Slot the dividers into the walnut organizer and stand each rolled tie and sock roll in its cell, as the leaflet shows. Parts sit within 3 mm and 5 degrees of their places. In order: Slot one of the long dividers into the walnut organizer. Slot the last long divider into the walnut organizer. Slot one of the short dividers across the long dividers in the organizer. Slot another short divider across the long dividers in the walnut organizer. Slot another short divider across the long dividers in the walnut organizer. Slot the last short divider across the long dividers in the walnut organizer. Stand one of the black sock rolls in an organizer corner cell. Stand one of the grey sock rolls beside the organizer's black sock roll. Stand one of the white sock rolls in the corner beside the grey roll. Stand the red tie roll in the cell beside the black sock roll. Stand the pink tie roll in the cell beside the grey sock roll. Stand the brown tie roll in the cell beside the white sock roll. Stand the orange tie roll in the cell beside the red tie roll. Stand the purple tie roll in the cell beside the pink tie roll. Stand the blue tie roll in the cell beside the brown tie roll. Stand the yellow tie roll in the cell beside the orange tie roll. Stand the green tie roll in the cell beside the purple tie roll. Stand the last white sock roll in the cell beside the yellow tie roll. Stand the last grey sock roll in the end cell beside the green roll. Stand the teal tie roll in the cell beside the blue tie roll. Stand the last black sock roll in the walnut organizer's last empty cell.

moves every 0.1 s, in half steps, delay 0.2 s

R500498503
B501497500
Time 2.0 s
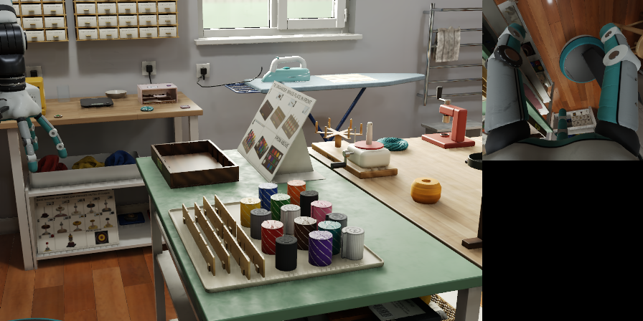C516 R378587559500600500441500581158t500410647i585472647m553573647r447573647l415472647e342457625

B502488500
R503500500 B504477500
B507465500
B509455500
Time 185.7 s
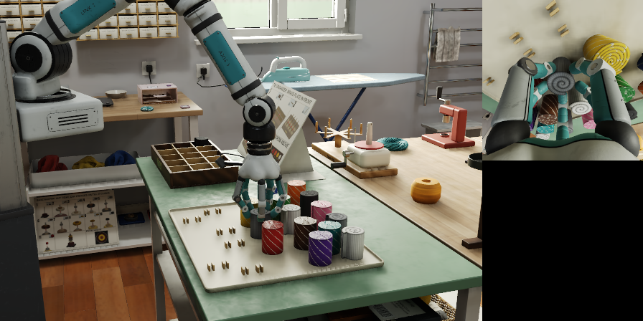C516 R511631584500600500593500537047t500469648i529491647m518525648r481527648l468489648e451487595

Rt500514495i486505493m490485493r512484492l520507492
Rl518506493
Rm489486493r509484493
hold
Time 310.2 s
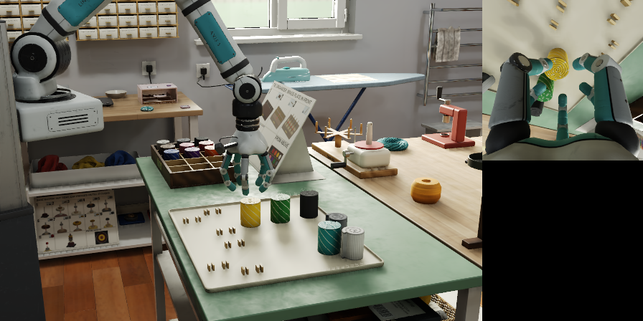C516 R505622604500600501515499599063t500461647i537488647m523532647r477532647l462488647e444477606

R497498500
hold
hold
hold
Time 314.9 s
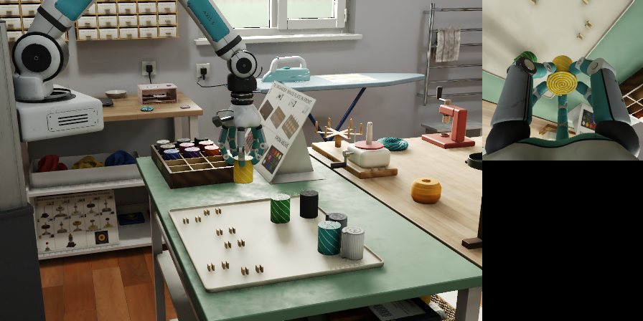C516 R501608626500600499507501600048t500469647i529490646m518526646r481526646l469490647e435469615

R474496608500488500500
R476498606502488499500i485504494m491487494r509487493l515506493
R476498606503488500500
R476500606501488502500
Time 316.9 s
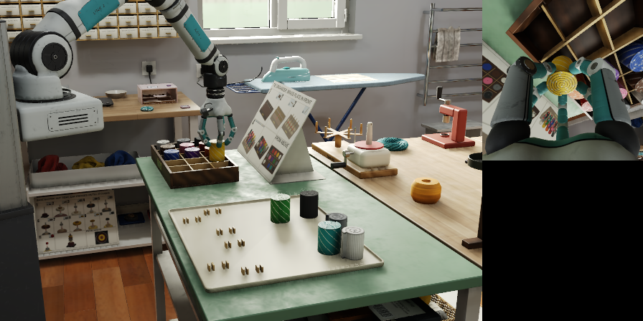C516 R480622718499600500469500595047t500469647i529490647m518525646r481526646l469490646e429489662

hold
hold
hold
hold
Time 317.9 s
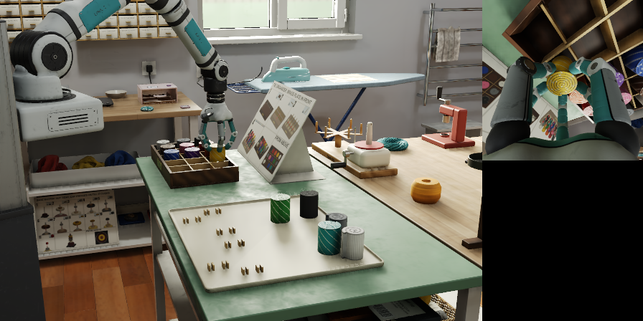C516 R480625717500600500469500595047t500469647i529490647m518525646r481526646l469490646e430491663

R499502498
R498506497
R498508497
R498508497
R498508497
R499508498
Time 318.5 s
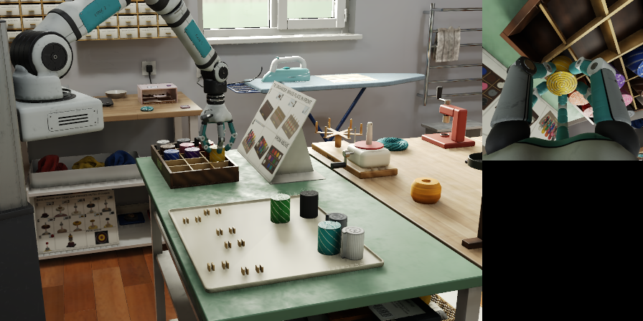C516 R480626717500600500469500595047t500469647i529490647m518525646r481526646l469490646e431492664

R499508498
R500506497
R500506497
R500506497
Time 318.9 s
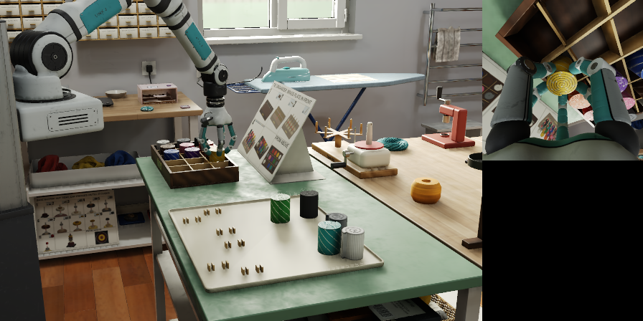C516 R480629718500600500469500595047t500469647i529490647m518525646r481526646l469490646e431493664

R499504498
R499504498
R498504497
R499504496
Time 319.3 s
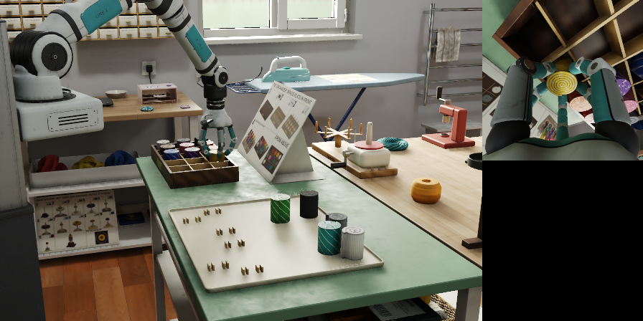C516 R480630718500600500469500595047t500469647i529490647m518525646r481526646l469490646e432494665

R500502497
R500498497
hold
hold
hold
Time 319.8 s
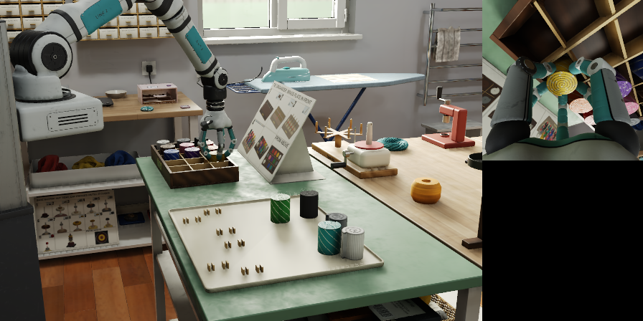C516 R480631717500600500469500595047t500469647i529490647m518525646r481526646l469490646e432495665

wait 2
Rt500510495i488504495m492490495r506488495l513505495
Rt500504498i495502498m497496498r503495498l505502498
Rt500499500i500499500m501500500r500500501l499500500
Rr500501500
Ri501500500m500501500
Rt500499500i501500500m500501500r499500500l499500500
Rt500498500i502500500m501502500r498501500l498499500
Rt500496500i504499500m502503500r497503500l496499500
Ri503499500l497499500
Ri503499500r499501500l499500500
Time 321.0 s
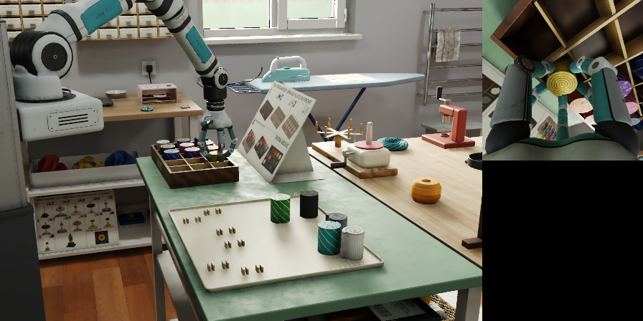C516 R480631717500600500469500595053t500466647i531490647m520528647r480528647l467489647e432495665

hold
Rr501499500
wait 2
R499480498
R499462496t500499500i501500500r499501500l499500500
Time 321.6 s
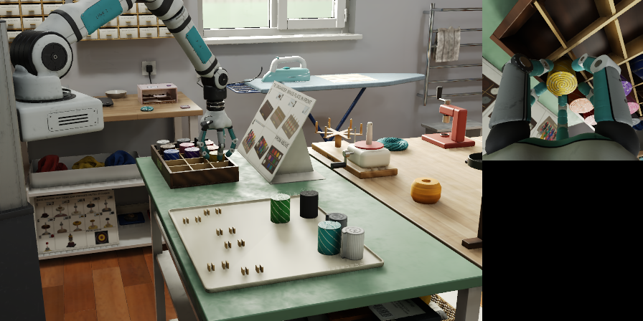C516 R480631717500600500469500595058t500463647i535488647m522530647r478530647l465489647e432495665

R504448482500502500500
R513446463500504500500t500499500m501501500
R526456440500508500500t500498500i501500500m501502500r499501500l499499500
R534470417500510500500
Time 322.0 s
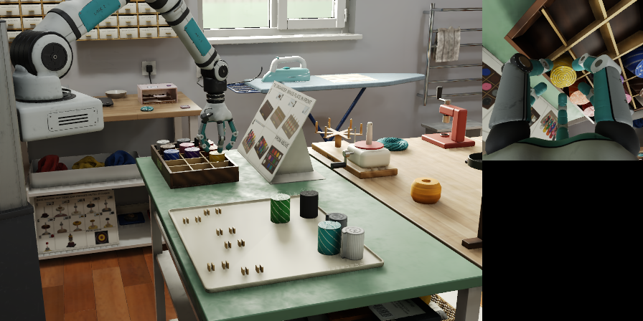C516 R481623715500600500470500595059t500462647i536488647m522530647r478530647l464489647e430490663

R539482403498510501500t500499500
R539488400498510501500
R536494400500512500500
R536496400500512500500
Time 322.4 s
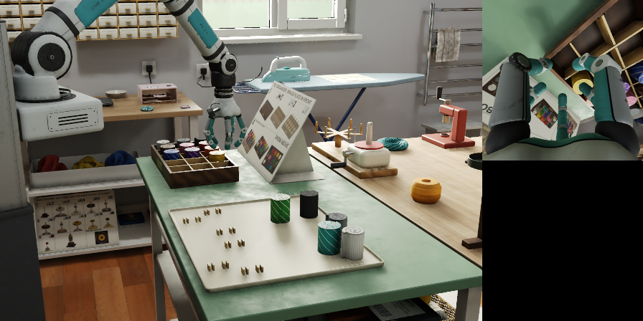C516 R488618698500600500477500597062t500461647i537488647m523532647r477531647l463488647e432483653

R539496400500510500500
R539496400499510498500
R539496400499510498500
R539496400498512501500
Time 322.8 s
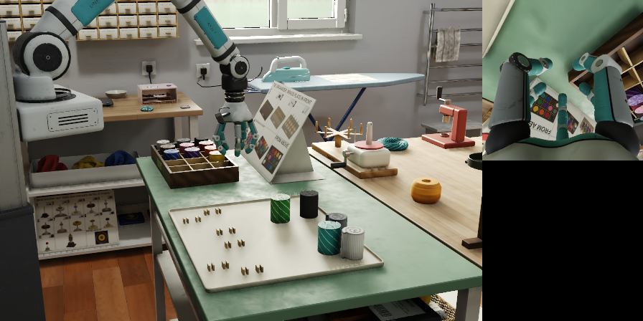C516 R497617677500600501485499599062t500461647i537488647m523532647r477531647l463488647e437480642

R539498400498512501500
R537500401499510498500
R537500401499510498500
R537500401500512500500
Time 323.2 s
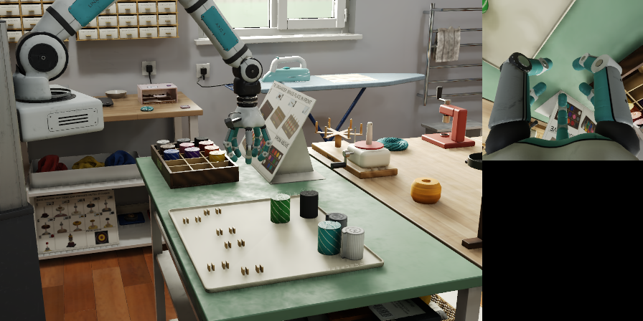C516 R506617655500600500493500600062t500461647i537488647m523532647r477531647l463488647e441479632

R539502403500512500500
R539502403499510498500
R539504403499510498500
R537508407498510501500
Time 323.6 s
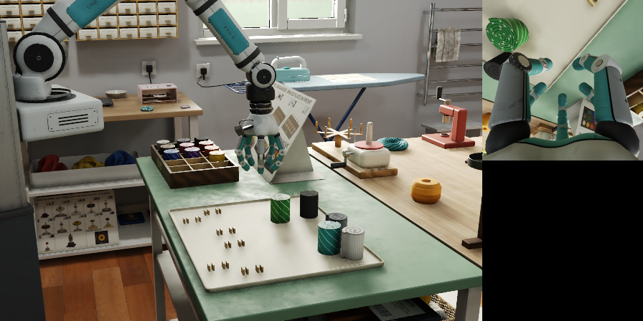C516 R515617634500600501502499600062t500461647i537488647m523532647r477531647l463488647e445480622

R532512418498510501500
R524516431499508498500
R519516447
R514516461499502498500
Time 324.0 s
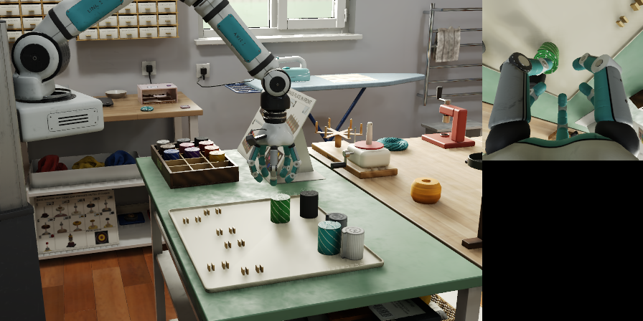C516 R523620615499600500509500600062t500461647i537488647m523532647r477531647l463488647e450485612

R508510480
hold
hold
hold
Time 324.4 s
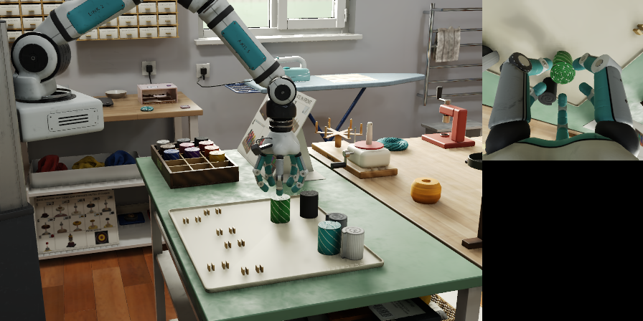C516 R526623608500600500510500599062t500461647i537488647m523532647r477531647l463488647e453489608

hold
hold
R497498502
hold
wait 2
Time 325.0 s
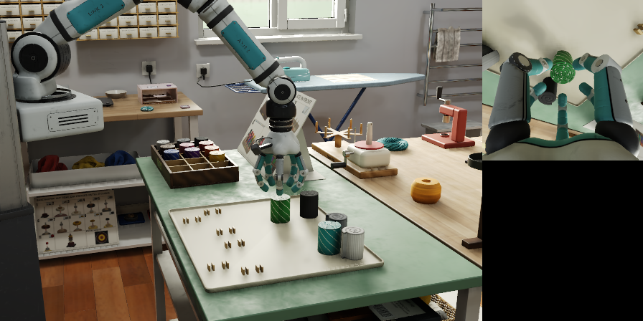C516 R526623609500600500510500599062t500461647i537488647m523532647r477531647l463488647e453488608

R499506498
R502516499
R502520499
R500520500
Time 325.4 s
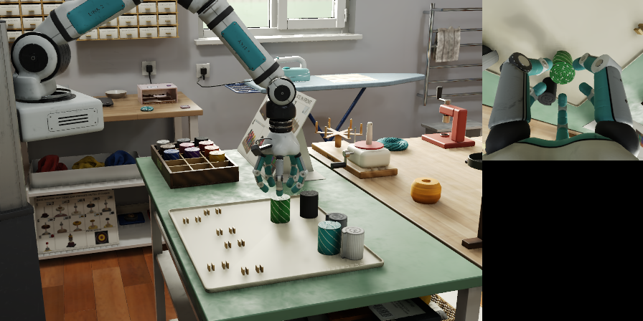C516 R526624609500600500510500599062t500461647i537488647m523532647r477531647l463488647e453489608

R498518501
R497516500
R497514500
R497512500
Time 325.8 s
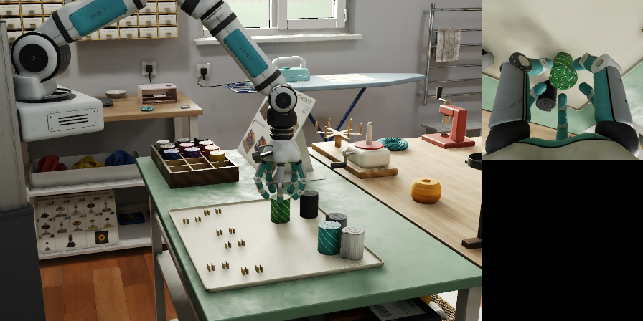C516 R526629609500600500510500599062t500461647i537488647m523532647r477531647l463488647e455492608

hold
hold
hold
hold
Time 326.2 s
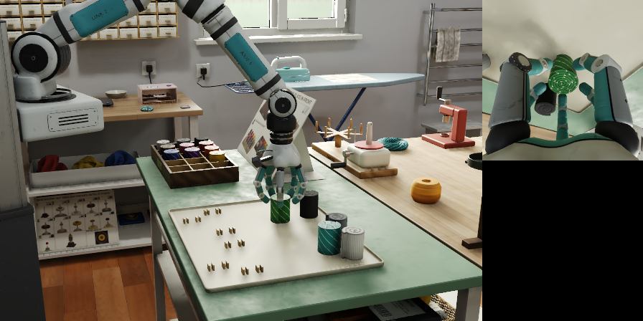C516 R526631609500600500510500599062t500461647i537488647m523532647r477531647l463488647e456494608

Rt500504500i496501500m498497500r502497500l504501500
Rt500507500i492502500m496494500r504494500l507503500
Rt500510500i490503500m494491500r506492500l510503500
Rt500511500i494502500m493490500r507491500l510504500
Rt500501499i497501499m499498499r501499499l502501499
Rt500504497i491503496m495494496r505494496l507502496
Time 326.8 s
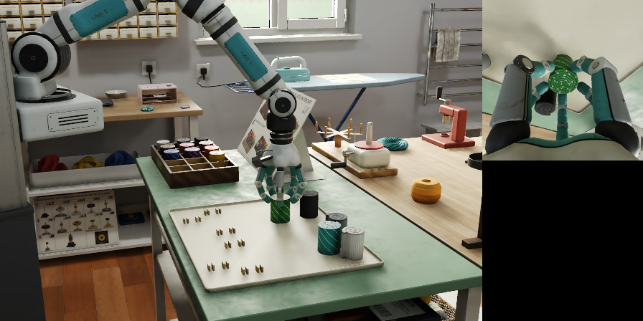C516 R526631609500600500510500599051t500467647i531490647m520527647r480527647l468490647e456494608

Rt500509495i485505493m492489493r508489493l513504493
Rt500512495i483506492m490486493r510486493l516505493
Rm490487493
Ri484505493
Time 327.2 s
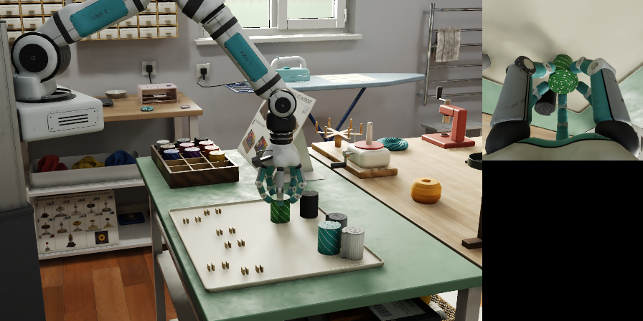C516 R526631609500600500510500599048t500468646i530490647m519526647r481526646l470490646e456494608

Rt500510496
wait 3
R497476500
R498450501
R497426502
R491416511
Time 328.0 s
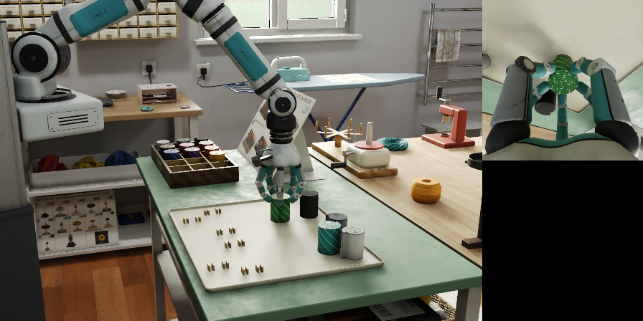C516 R526629609500600500510500599048t500469646i529490647m519526646r481526646l470490646e456493608

R475422538500498500500
R456440566501494502500
R446466589500494500500
R443486598500494500500
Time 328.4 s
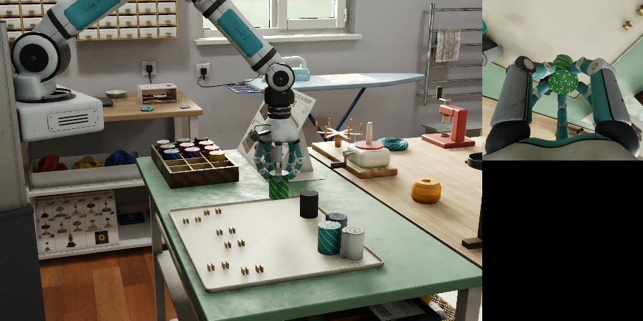C516 R524613612500600500510500599048t500469646i529490647m519526646r481526646l470490646e448482610

R441494599501492502500
R441496597501494502500
R440494595500494500500
R440494595500494500500
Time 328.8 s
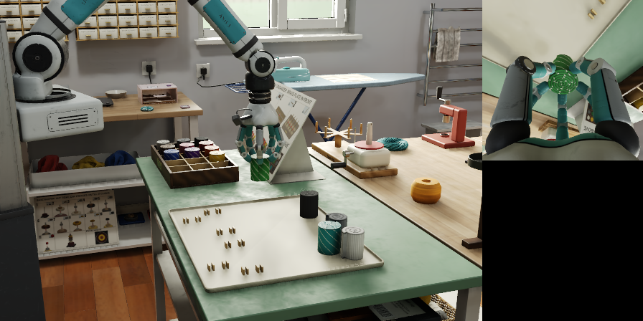C516 R512609633500600500505500600048t500469646i529490647m519526646r481526646l470490646e440474619

R441496597501494502500
R441496597501492502500
R441498597501492502500
R441498597503494500500
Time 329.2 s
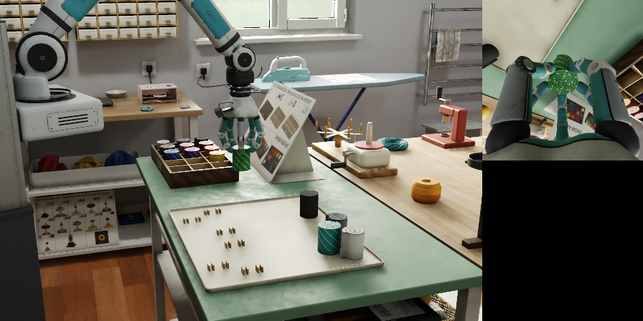C516 R499608654500600499500501600048t500469646i529490647m519526646r481526646l470490646e434471629

R440500595502494499500
R442502594500494500500m490488494r511488494l515506494
R443500595501494502500
R443500595501492502500
